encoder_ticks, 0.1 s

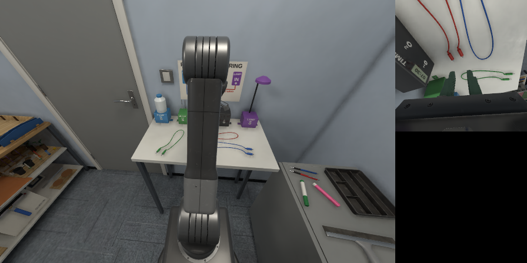R joints 3 34 75 20 67 -80, 594 -19 1025, 10 31 -95, -94 35 1, 24. Torso joints 455. Base. Head 1 41. Camera -84 1 1505, 76 2 -65, 2 -100 0
2082,2429,2906,2275,2811,1139,24,455,0,0,2048,2061,2509

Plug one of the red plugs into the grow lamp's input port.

2091,2514,2848,2295,2823,1001,24,455,0,0,2048,2061,2509
